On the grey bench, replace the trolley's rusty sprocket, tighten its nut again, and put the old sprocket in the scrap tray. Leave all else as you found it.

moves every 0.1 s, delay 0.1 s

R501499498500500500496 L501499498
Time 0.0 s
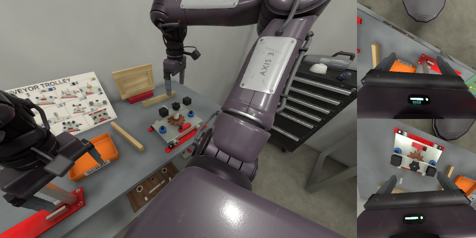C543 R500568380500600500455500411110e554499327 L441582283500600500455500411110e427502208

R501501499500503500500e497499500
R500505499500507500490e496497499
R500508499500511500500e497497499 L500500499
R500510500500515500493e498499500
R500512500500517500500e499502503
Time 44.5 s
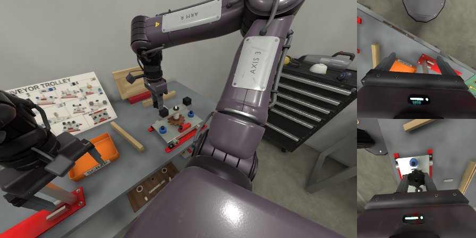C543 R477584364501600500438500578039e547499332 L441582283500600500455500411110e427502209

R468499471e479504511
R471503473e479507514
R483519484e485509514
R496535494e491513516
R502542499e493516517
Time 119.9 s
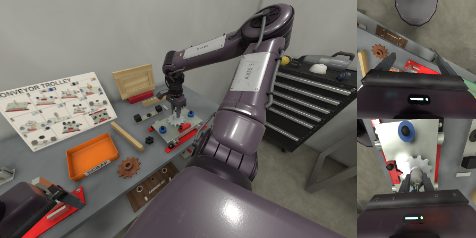C543 R499611382501600500436501577031e555512340 L442582257500600500455500411110e425498183

hold
hold
hold
hold
hold
hold
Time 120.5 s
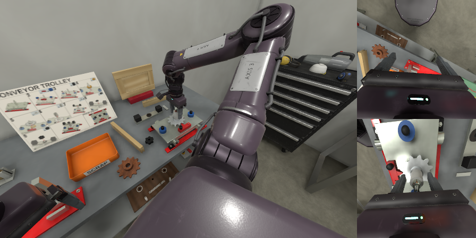C543 R499611382501600500436501577058e555512340 L442582257500600500455500411110e425498183

R501494498
R501489498
R500482499
R499476499
R499469498
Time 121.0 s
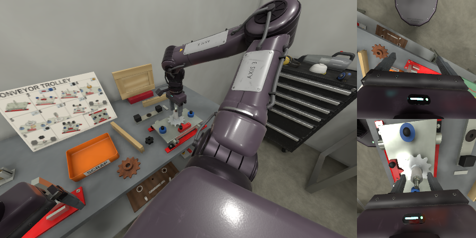C543 R499605382500600500436500577058e555510338 L442582257500600500455500411110e425498183

R499464499
R492465503
R481471509
R468485515
R458498520
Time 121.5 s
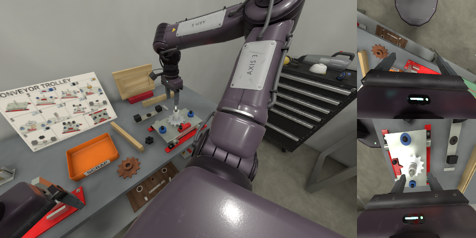C543 R492588386501600500436500577058e550503334 L442582257500600500455500411110e425498183

R456504521
R458506520
R462512518
R465519517
R467525517
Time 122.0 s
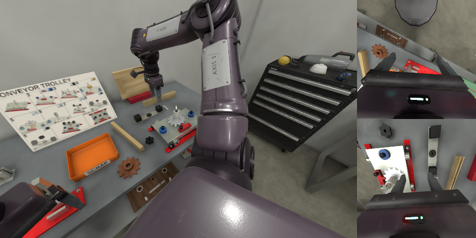C543 R471592395501600499436501577058e525505341 L442582257500600500455500411110e426498183

R468529517
R472535515
R478539512
R488541507
R496542502
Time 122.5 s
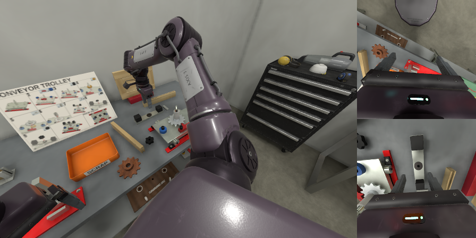C543 R454613404501600499436502577058e505518347 L442582257500600500455500411110e426498183

R500538500e496524510
R500532500e496522508
R501525500e495518506
R500518499
R501510499
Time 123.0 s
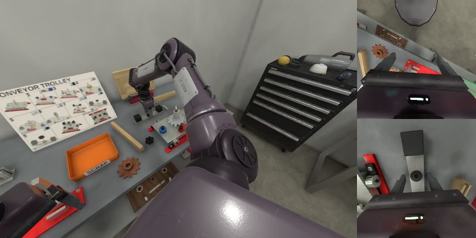C543 R453631405501600499436501577058e502529351 L442582257500600500455500411110e426498183

R502504498
R501501498
hold
hold
hold
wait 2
